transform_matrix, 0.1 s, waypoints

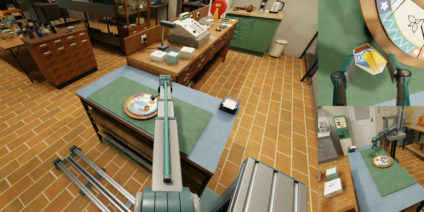R 435 -557 869, 0 0 -100, 92 -40 0, 55. Base. Camera 4 103 1601, 43 -60 -68, -81 -59 0
matrix: 0.400 0.917 0.000 0.435 0.917 -0.399 0.002 -0.557 0.002 -0.001 -1.000 0.869; gripper: 0.055
base: 0.000 0.000 0.000

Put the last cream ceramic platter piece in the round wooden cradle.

matrix: 0.301 0.954 0.003 0.521 0.954 -0.301 0.005 -0.512 0.006 0.001 -1.000 0.868; gripper: 0.050
